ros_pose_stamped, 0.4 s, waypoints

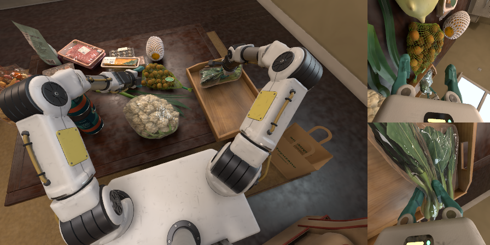R 532 -404 99, 36 -2 -93, 93 -6 36, 12. L 608 5 131, 61 -50 -61, 47 -39 79, 72. Camera -12 -21 728, 46 -14 -88, -31 -95 0
right_pose: {position: {x: 0.5321, y: -0.4045, z: 0.0986}, orientation: {x: 0.718, y: 0.672, z: 0.125, w: 0.133}}
right_gripper: {position: 0.0117}
left_pose: {position: {x: 0.6078, y: 0.0050, z: 0.1309}, orientation: {x: 0.813, y: 0.381, z: 0.188, w: 0.398}}
left_gripper: {position: 0.0720}

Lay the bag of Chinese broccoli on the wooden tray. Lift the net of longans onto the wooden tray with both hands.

right_pose: {position: {x: 0.5043, y: -0.4026, z: 0.0507}, orientation: {x: 0.725, y: 0.679, z: 0.076, w: 0.082}}
right_gripper: {position: 0.0110}
left_pose: {position: {x: 0.6078, y: 0.0051, z: 0.1310}, orientation: {x: 0.813, y: 0.381, z: 0.188, w: 0.398}}
